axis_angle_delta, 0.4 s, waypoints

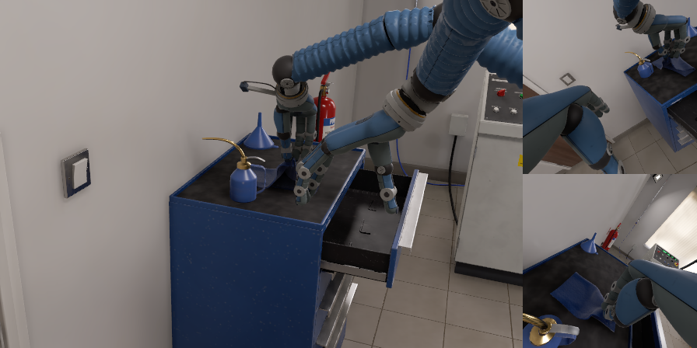R 848 -505 269, 0 -3 -100, 1 -100 3, 0, tips 26 65 198, 39 80 200, 6 82 200, -22 81 194. L 592 -100 338, 0 0 -100, -100 0 0, 154, tips 26 17 196, 37 -167 198, 7 -168 200, -22 -169 194. Camera 411 1042 840, 30 -88 -37, -94 -33 4

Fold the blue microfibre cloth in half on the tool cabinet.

right position: 0.5 -6.1 0.3; rotation: 0.97 0.18 -0.15 0.3; thumb: 0.4 3.2 -1.3; index: -0.3 -1.8 -0.8; middle: 0.2 -1.1 -0.6
left position: 0.0 0.0 0.0
